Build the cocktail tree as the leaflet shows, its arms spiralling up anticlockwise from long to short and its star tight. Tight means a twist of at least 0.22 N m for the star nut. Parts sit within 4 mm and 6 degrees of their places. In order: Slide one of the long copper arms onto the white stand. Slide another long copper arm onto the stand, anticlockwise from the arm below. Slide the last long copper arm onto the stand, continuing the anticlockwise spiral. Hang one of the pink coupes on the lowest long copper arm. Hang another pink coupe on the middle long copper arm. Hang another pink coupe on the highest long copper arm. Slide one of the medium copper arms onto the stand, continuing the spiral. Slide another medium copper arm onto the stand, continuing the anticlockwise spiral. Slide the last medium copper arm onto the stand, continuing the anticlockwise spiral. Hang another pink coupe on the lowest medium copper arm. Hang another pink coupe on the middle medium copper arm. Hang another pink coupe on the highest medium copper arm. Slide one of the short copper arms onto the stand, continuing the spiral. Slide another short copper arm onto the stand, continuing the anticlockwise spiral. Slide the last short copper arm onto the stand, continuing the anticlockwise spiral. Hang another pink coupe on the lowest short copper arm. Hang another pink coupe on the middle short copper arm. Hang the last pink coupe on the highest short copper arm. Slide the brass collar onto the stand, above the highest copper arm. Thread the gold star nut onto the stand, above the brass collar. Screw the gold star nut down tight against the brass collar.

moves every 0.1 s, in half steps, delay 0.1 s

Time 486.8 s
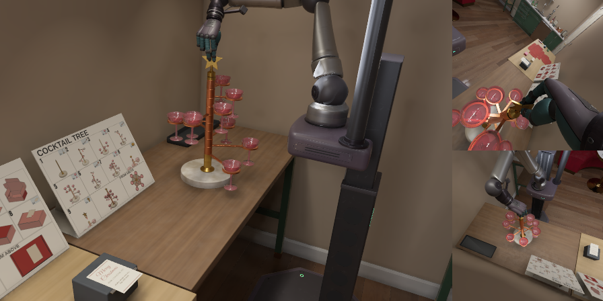C524 R493572614500600499472499404000t515538624i525550626m508552625r490541562l479539556e583516621

R504498499500504500500r500500497l500500498
R504498499500510500500l500500498
R504498499500520500500i493484493r500501497l500500498
R502498499500526500500
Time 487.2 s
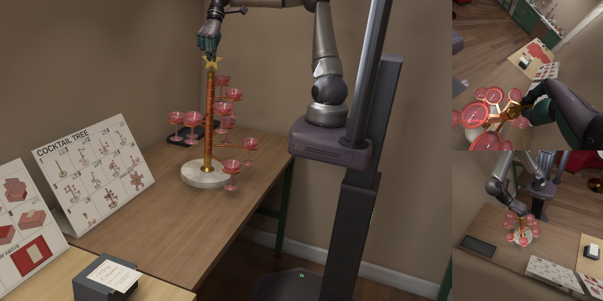C524 R493572614500600499469499405000t515538624i526549625m508552625r490541559l479540553e583516621

R502498499500534500500
R500498500500540500500t506532484m497485491r500501498l500501499
R500498500500544500500
R500498500500546500500
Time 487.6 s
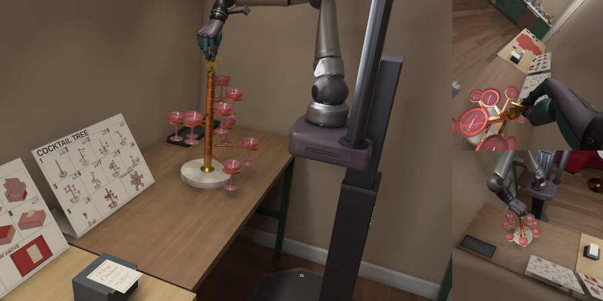C524 R493572614500600499450499413000t514537624i523549625m506552625r490542557l479540552e587513617

R500498500500546500500
R500498502500546500500t507532484i496485493r500501499l500501499
R500498502500546500500
R500498502502544500500
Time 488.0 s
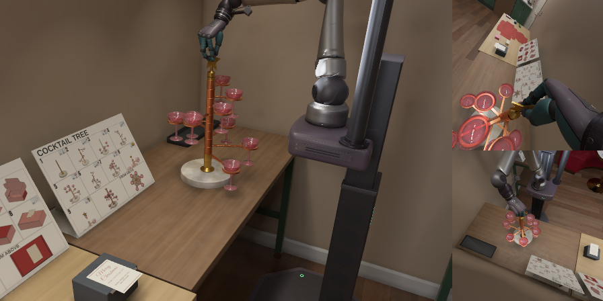C524 R493572614500600499429499430000t514537624i523549625m504552625r490543556l478541551e591508609

R501498502502544500500
R501498502502544500500
R501498502500546500500
R501498502500546500500
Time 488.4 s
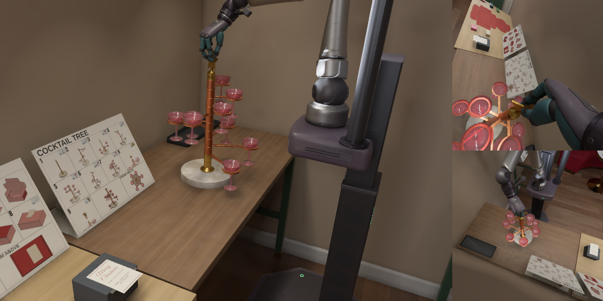C524 R493572614500600499412500453000t514538624i523550626m504552625r490543556l478542551e594503596

R501498502500546500500
R501498502500544500500
R501498502500544500500
R501498502500544500500
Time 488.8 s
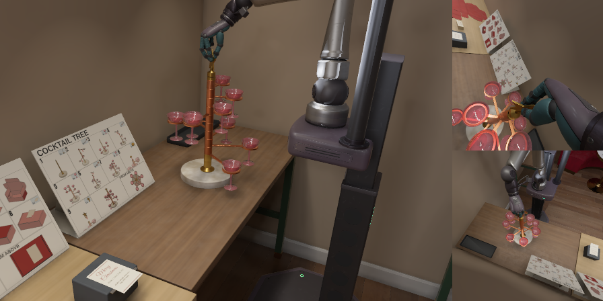C524 R493572615500600499403500475000t514538624i523550626m504552625r490543556l478542551e595501588

R501498502502546500500
R501498502502546500500
R501498502500546500500
R501498502500544500500
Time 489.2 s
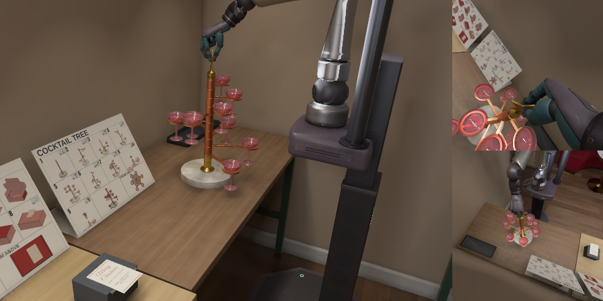C524 R493572615500600499400500505000t514538624i523550625m504551625r490543556l478542551e595499575

R501498502500540500500
R501498502500536498500
R502498500500528498500
R502498500500520500500
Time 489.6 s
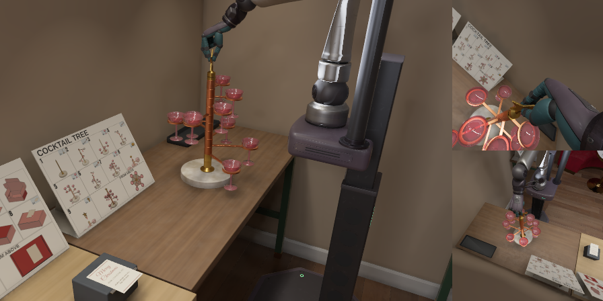C524 R492572615500600499404500527000t514538624i523550625m504551625r490543556l478542551e595499570

hold
hold
R502498500500502500500
Rm500486492
hold
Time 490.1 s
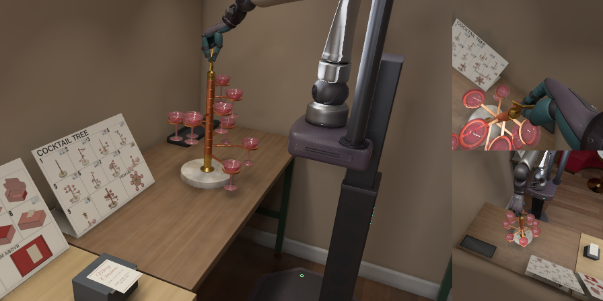C524 R492572615500600499405500531000t514538624i523550625m504551625r490543556l478542551e595499569

hold
R502496499
R502494499
hold
R502492500
hold
